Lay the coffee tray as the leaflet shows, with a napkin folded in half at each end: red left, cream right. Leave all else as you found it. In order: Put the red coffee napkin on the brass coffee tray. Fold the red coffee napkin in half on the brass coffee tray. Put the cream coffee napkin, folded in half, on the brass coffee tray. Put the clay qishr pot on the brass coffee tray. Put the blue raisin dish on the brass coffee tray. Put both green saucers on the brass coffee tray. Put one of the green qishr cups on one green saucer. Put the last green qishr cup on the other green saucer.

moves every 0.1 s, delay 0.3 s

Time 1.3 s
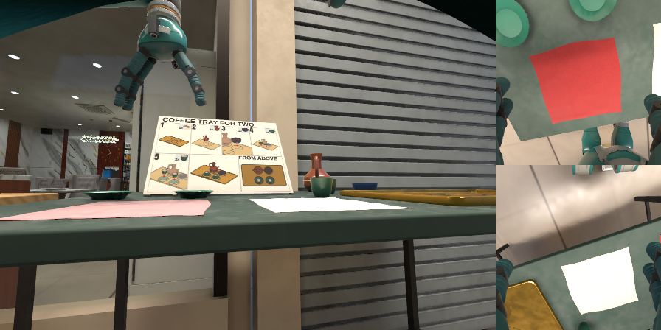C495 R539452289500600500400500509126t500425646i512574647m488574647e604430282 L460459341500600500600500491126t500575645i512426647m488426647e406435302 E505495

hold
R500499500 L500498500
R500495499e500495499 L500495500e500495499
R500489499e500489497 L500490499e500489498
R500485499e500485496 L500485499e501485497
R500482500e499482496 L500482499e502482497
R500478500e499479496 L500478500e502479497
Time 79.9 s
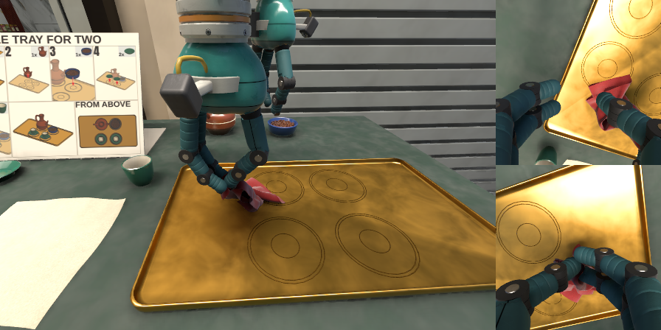C532 R494534302500600500402500518000t500494643i512504644m488506646e561461275 L509523345499600500542500409036t500527645i512474647m488474647e448460304 E514532

R506477500499497500500 L491500500500482500500i500499500m500499500
R507476500500497500500 L491499500500482500500t500503500i500497500m500497500
R506476500500496500500 L492498499500482500500t500501500i500499500m500499500
R505477500500496500500 L492498499500482500500t500503500i500496500m500497500
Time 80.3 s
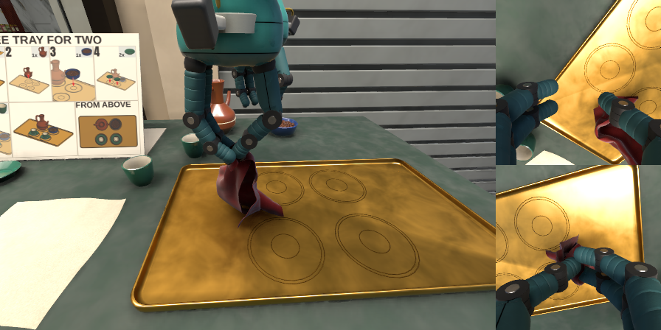C532 R496524302500600499401500513000t500494643i512504644m488506646e564455274 L505523345500600500565500424040t500529646i512472647m488472647e444459304 E514532

R504479500500497500500 L491498500500482500500t500501500i500498500m500499500
R504479501500497500500 L491497500500483500500t500504500i500496500m500496500
R503480501500496500500e501487497 L492497500500483500500t500501500i500499500m500498500
R503480501500496499500e500486497 L492498500500482500500t500504500i500496500m500496500
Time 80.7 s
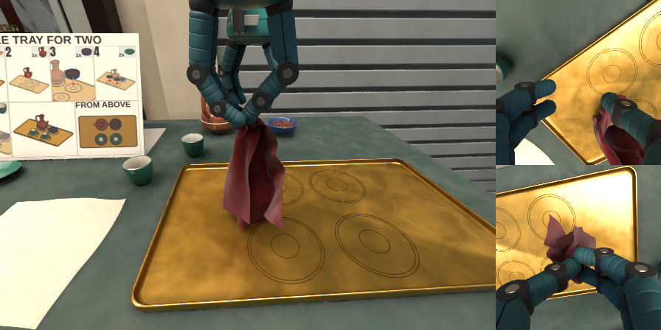C532 R499513302500600500400500508000t500494643i512504644m488506646e567449273 L501522345500600500584500446045t500532646i512469647m488470647e440459304 E514532

R503479500500496499500 L492498499500482500500t500501500i500499500m500499500
R503479500499497500500t500508497 L491498499499482500500t500504500i500496500m500496500
R504478500499497500500 L492498499500482500500t500502500i500499500m500498500
R503480500500496500500 L493498499500484500500t500504500i500496500m500496500
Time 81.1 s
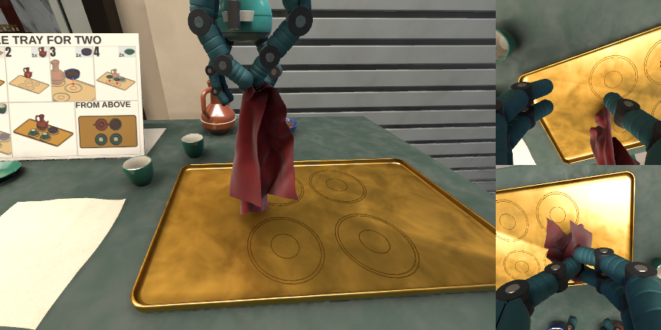C532 R500504303500600500400500502000t500494643i512504644m488506646e568444271 L498521345500600500596500470051t500534645i512467647m488467647e436457304 E514532

R503484501500497500500i500497499m500491496 L493499500500486500500t500501500i500498500m500499500
R502488501500498500500t500508496 L495499500500490500500t500502500i500497500m500498500e496495499
R501492501 L496499500500493500500
R500496500500499500500
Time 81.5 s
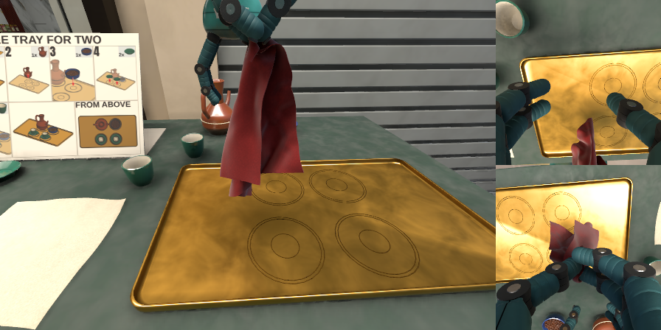C532 R502495303500600499400500496000t500495643i512502643m488507646e569440270 L494520345500600500600500496056t500537645i512464647m488464647e432456304 E514532

Lt500501500m500499500
R500500500
hold
hold
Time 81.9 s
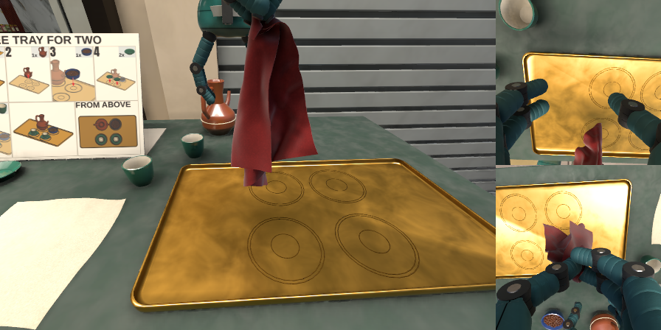C532 R502492303500600499400500495000t500495643i512501643m488507646e569438270 L493519345500600500600500505059t500538645i512462647m488463647e431455304 E514532

E496497
E487493
E482491
E485493
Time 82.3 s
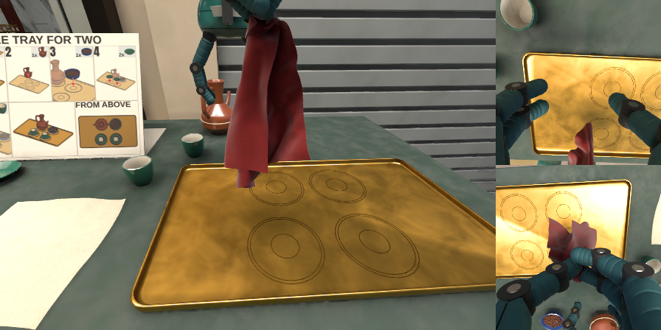C532 R502492303500600499400500494000t500495643i512501643m488507646e569438270 L493519345500600500600500505059t500539645i512462647m488463647e431455304 E514532

hold
hold
hold
hold
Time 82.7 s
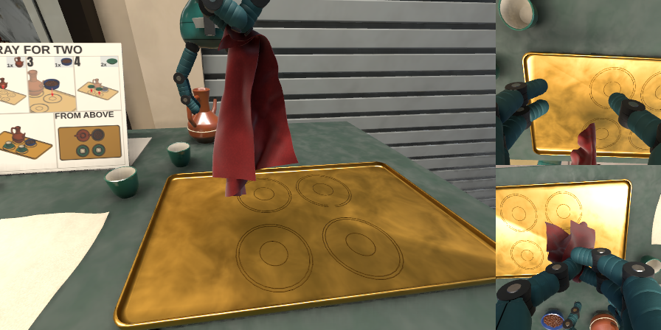C530 R498492302500600499401500488000t500495643i512501643m488507646e566439274 L485520344500600500599500511059t500539645i512462647m488463647e426456299 E510530

hold
hold
hold
hold
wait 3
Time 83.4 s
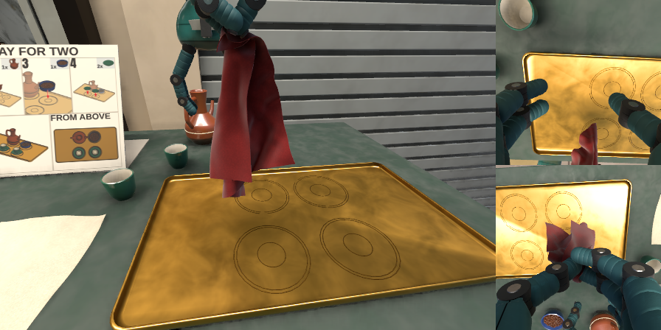C530 R497492302500600499401500488000t500495643i512501643m488507646e566439274 L485520344500600500599500512059t500539645i512462647m488463647e426456298 E510530

hold
hold
hold
hold
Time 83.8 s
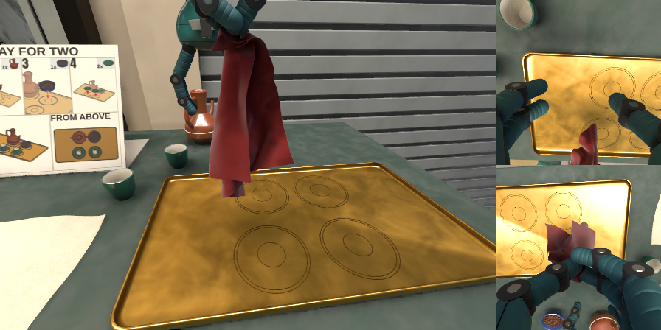C530 R497492302500600499401500488000t500495643i512501643m488507646e566439274 L485520344500600500599500512059t500539645i512462647m488463647e426456298 E510530

hold
hold
hold
hold
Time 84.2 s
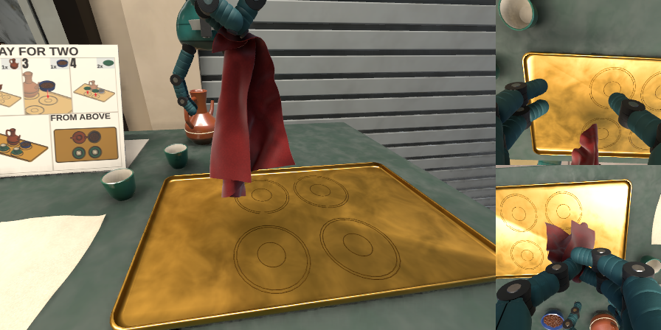C530 R497492302500600499401500488000t500495643i512501643m488507646e566439274 L485520344500600500599500512059t500539645i512462647m488463647e425456298 E510530

hold
hold
hold
hold
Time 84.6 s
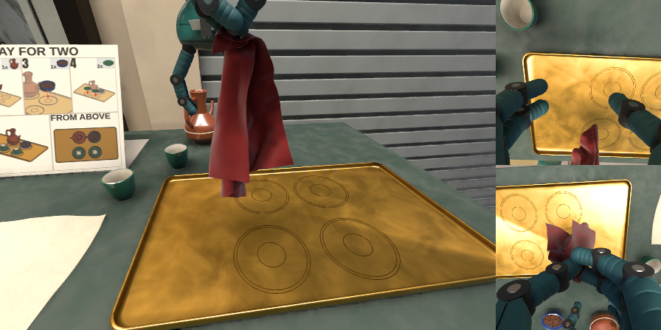C530 R497492302500600499401500488000t500495643i512501643m488507646e566439274 L485520344500600500599500512059t500539645i512462647m488463647e425456298 E510530

hold
hold
hold
hold
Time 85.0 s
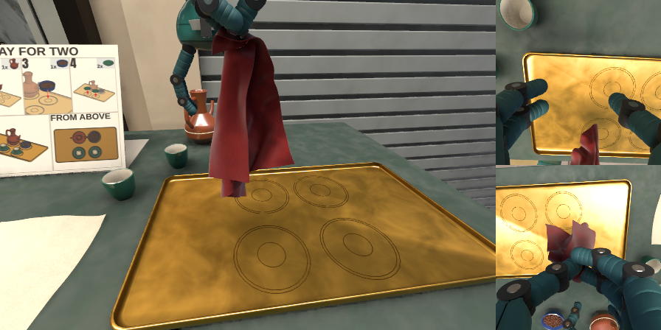C530 R497492302500600499401500488000t500495643i512501643m488507646e566439274 L485520344500600500599500512059t500539645i512462647m488463647e425456298 E510530

hold
hold
hold
hold
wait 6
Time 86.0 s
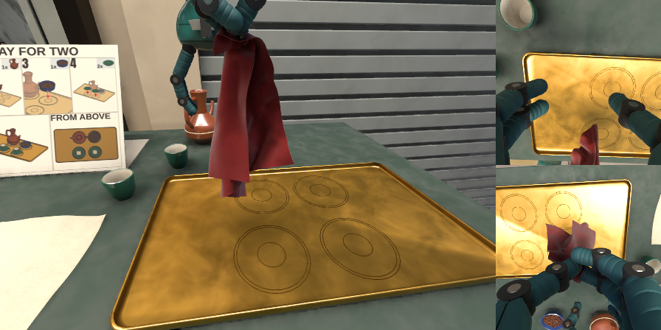C530 R497492302500600499401500488000t500495643i512501643m488507646e566439274 L485520344500600500599500512059t500539645i512462647m488463647e425456298 E510530

hold
hold
hold
hold
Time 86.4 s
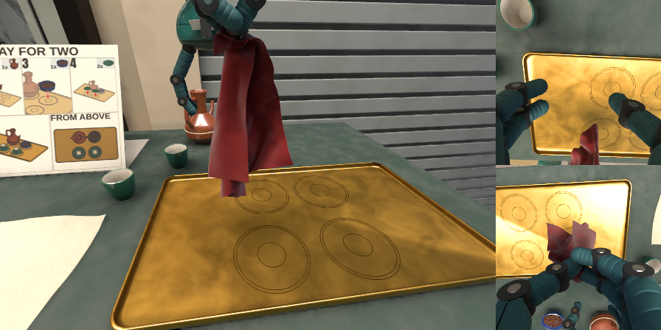C530 R497492302500600499401500488000t500495643i512501643m488507646e566439274 L485520344500600500599500512059t500539645i512462647m488463647e425456298 E510530

hold
hold
hold
hold
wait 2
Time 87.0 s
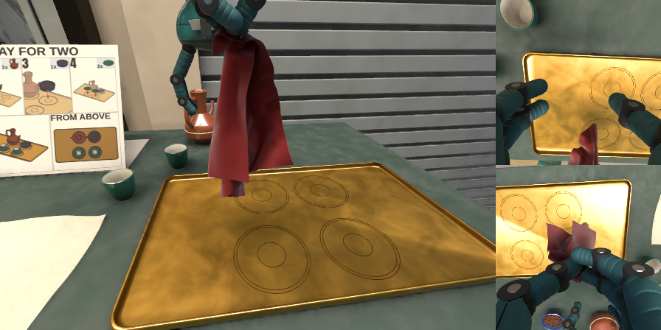C530 R497492302500600499401500488000t500495643i512501643m488507646e566439274 L485520344500600500599500512059t500539645i512462647m488463647e425456298 E510530

hold
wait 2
E500497
E500484
E500466
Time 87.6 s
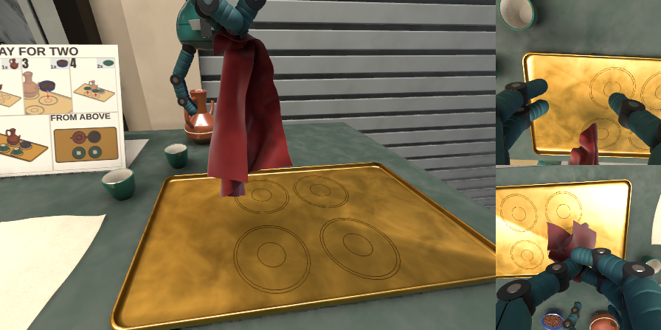C530 R497492302500600499401500488000t500495643i512501643m488507646e566439274 L485520344500600500599500512059t500539645i512462647m488463647e425456298 E510530

E500458
E500467
hold
hold
